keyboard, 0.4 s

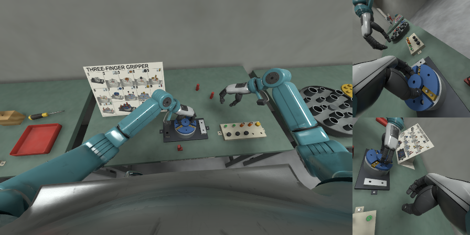R 267 480 391, 0 100 0, -82 0 58, 29, tips 15 25 125, 24 69 126, 6 69 126. L 50 553 318, 0 100 0, -97 0 -24, 39, tips 15 -19 124, 23 -73 126, 6 -74 125. Base. Camera 651, 0 85 53, 100 0 0

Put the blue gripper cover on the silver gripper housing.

L> d4 f2 s4 x15
